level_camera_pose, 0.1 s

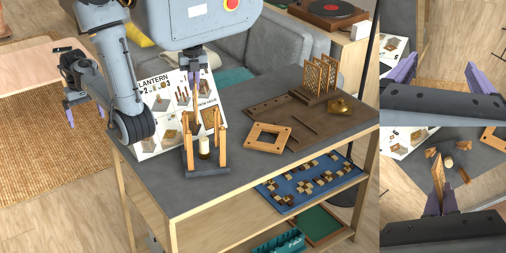R -27 799 1350, 0 100 0, 99 0 12, 10. L -389 835 1230, 0 100 0, -88 0 -48, 94. Base. Camera 1966, -3 59 81, 100 5 0
R493700587500600500599500512010 L403709557500600500412500452094 B500500500

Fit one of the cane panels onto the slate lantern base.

R488700586499600500599501512007
